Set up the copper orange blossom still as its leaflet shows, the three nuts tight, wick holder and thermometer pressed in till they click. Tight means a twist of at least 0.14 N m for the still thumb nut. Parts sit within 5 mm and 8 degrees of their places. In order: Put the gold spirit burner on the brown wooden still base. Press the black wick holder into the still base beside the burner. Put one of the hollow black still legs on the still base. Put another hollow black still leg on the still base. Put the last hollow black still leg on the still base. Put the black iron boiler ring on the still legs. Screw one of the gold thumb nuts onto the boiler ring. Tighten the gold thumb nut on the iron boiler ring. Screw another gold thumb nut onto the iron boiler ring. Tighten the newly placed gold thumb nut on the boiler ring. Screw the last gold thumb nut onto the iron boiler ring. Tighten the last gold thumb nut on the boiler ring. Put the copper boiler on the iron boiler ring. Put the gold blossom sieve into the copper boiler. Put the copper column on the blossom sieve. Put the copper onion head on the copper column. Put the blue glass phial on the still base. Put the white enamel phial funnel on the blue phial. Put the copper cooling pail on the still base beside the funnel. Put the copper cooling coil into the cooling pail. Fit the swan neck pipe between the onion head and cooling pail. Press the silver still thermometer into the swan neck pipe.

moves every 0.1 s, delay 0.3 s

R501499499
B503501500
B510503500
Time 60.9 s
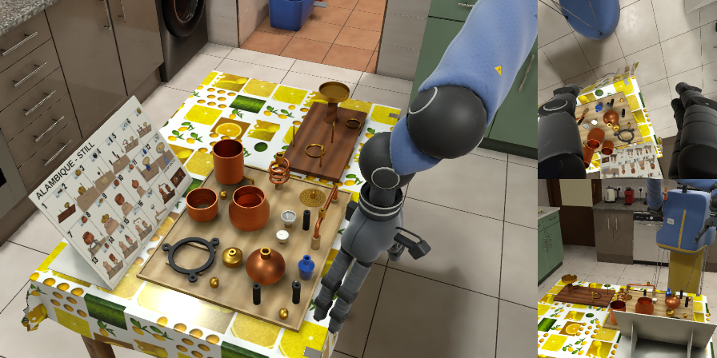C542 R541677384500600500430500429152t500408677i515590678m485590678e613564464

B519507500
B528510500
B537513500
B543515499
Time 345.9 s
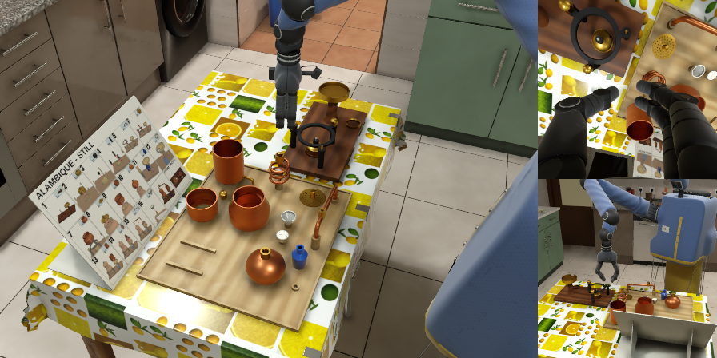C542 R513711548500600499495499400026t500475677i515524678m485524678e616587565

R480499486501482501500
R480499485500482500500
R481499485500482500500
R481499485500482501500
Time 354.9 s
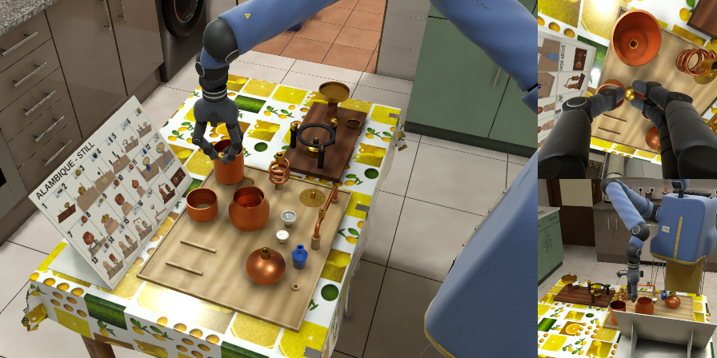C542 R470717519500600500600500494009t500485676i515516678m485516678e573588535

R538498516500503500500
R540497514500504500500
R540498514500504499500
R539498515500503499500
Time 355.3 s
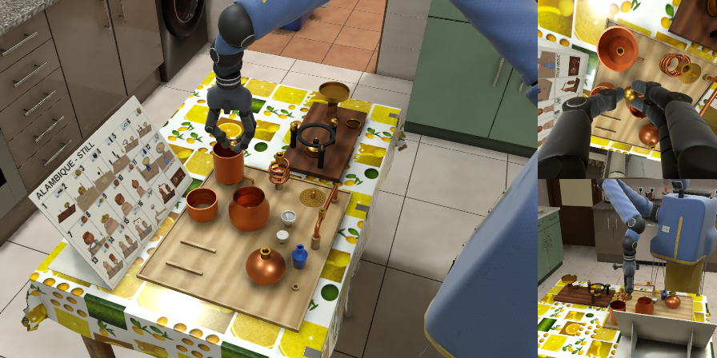C542 R480712523500600500599500490009t500485676i515516678m485516678e582583540

R539498516500503499500e532496519
R540498517500504499500e533496518
R540498516500504499500e534498518
R539499515500504499500e534499517
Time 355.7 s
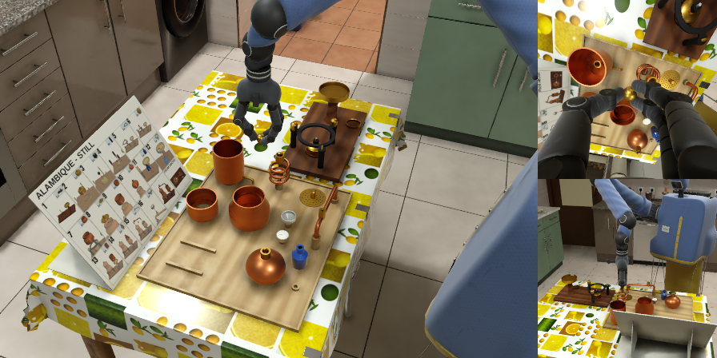C542 R498712531500600500599500485009t500485676i515516678m485516678e598580551

R538499515500504499500e534500515
R538499515500503499500e536510522
R537499515500503499500e537518526
R535501515500504499500e535513520
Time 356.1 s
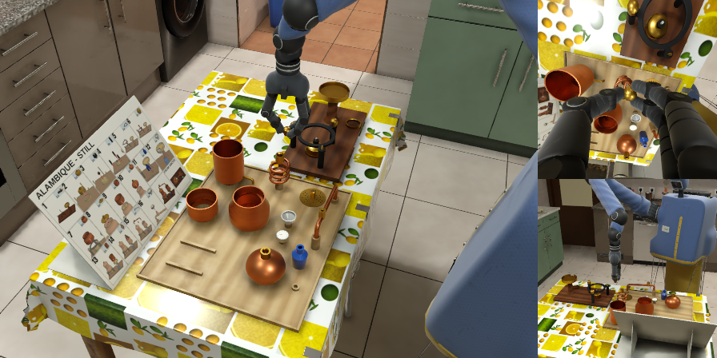C542 R515712538500600500598500479009t500485676i515516678m485516678e614578558

R529504511500503499500e526508513
R520506505500502499500e516506509
R513510503e508508507
R508513503e504509506
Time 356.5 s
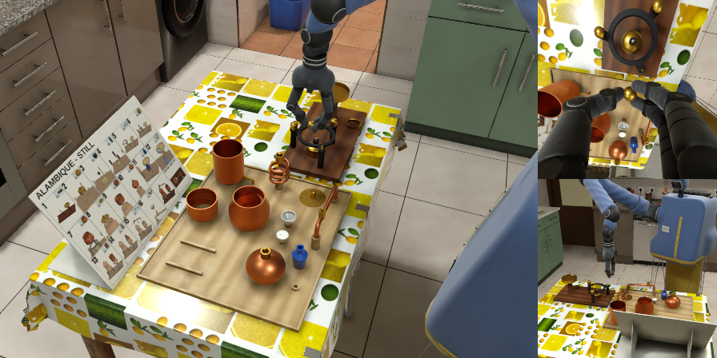C542 R532712546500600500596500473009t500485676i515516678m485516678e631582568

R505515502e501515509
R502517500e500525514
R500518499e498527513
R500518498
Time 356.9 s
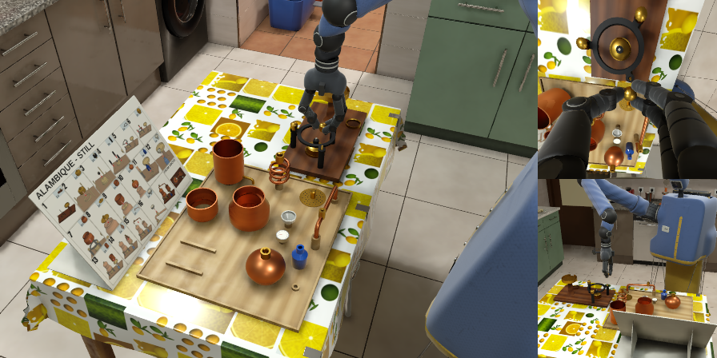C542 R539716548500600499596500472009t500485676i515516678m485516678e636585571

R500514498
R500509498
R500505498
hold
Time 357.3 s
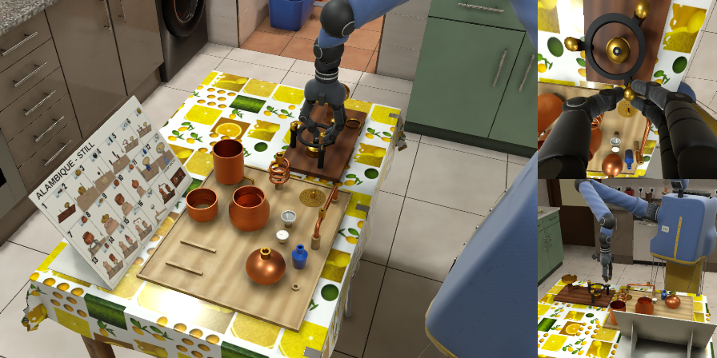C542 R540726549501600499596499472009t500485676i515516678m485516678e635594575

Rm500490496
hold
hold
R500500499
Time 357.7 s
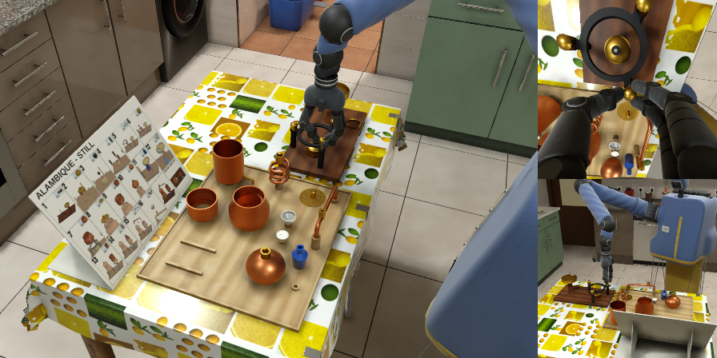C542 R539729548501600499596499472009t500485676i515516678m485516678e634596576

R500501500
R500501499
R500501499
R500502499
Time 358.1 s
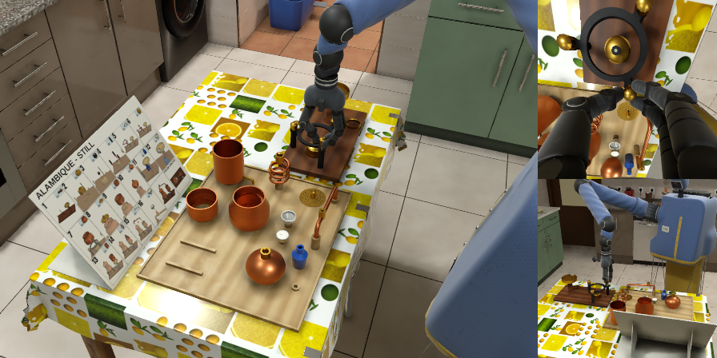C542 R539729548501600499596499472008t500485676i515516678m485516678e634596576

R500502499
R501501499
R501501499
R500501499
